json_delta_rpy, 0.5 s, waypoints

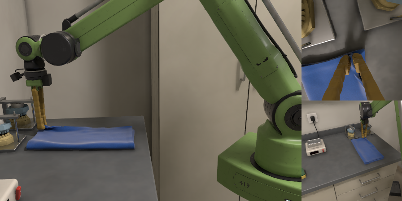R 469 -668 39, 0 0 -100, -76 -65 -1, 4. Camera 937 220 392, -73 -62 -28, -65 76 -1

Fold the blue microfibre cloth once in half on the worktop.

{"arm": {"position": {"x": -3.2, "y": -2.7, "z": -4.0}, "grip": 0.15}}
